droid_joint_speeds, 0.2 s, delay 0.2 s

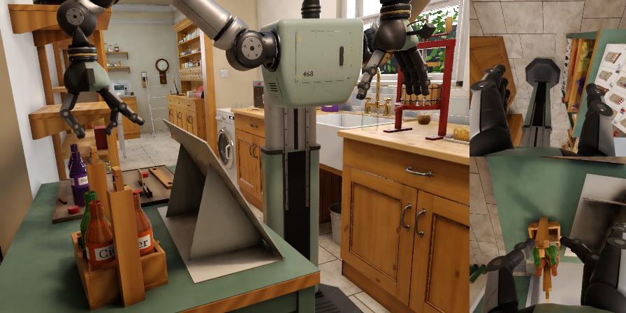R joints 5 134 -41 95 -52 42 -14, 304 -685 1121, 1 2 -100, -26 96 1, 40, tips 0 -30 145, 23 101 131, 0 28 146, -23 99 132. L joints 128 3 -105 90 -77 38 -94, 484 -42 1176, 0 0 -100, 0 -100 0, 126, tips 0 76 145, 23 -74 147, 0 -74 147, -23 -74 147. Torso joints 780. Base. Camera 1136 -601 1227, -93 27 -23, 29 96 -5

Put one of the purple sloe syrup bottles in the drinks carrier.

[0.15, 0.18, -0.63, 0.12, 0.43, 0.00, -0.85, 0.68, 0.000, 0.000, 0.000, 0.000, 0.000, 0.000, 0.000, 0.000, 0.000, 0.000, 0.000, 0.000, 0.00, 0.00, 0.00, 0.00, 0.00, 0.00, 0.00, 0.00, 0.000, 0.000, 0.000, 0.000, 0.000, 0.000, 0.000, 0.000, 0.000, 0.000, 0.000, 0.000, 0.000, 0.000, 0.000, 0.00]
